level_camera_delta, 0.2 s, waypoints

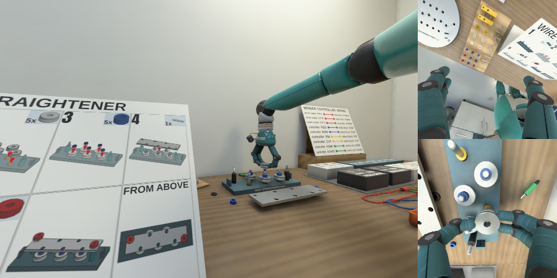R 230 134 565, 1 100 0, -33 0 94, 32, tips 0 -26 129, 12 23 130, -12 23 130. L -464 -176 8, 0 100 0, 75 0 66, 126, tips 0 75 145, 12 -74 147, -12 -74 147. Base. Head -41 2. Camera 200, 0 4 100, 100 0 0

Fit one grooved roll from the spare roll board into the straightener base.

R499504500500500500485t500508497i500493496m500493498 L500500500 B500500500 E501500
